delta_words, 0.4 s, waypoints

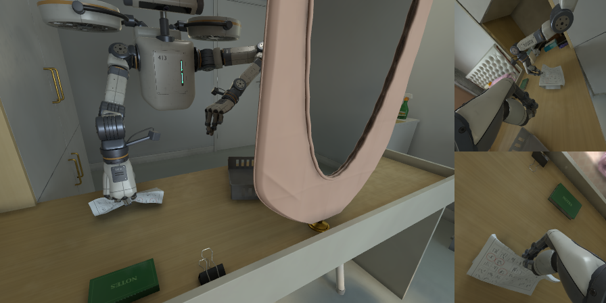R -285 361 547, -26 82 52, 36 58 -73, 0, tips 16 38 125, 25 50 126, 8 50 127, -10 43 56, -22 42 51. L -61 229 797, -18 96 -24, 56 30 77, 0, tips 14 -40 123, 23 -47 125, 6 -49 124, -10 -42 60, -21 -40 54. Camera 438, 1 36 93, 100 -2 0

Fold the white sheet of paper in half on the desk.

R right 7 down 25 near 15 tipaway 1t501515495i497492497m498491495r500500500l501499501 L open 1t500497500i501498500m500501500r500500500l500500500
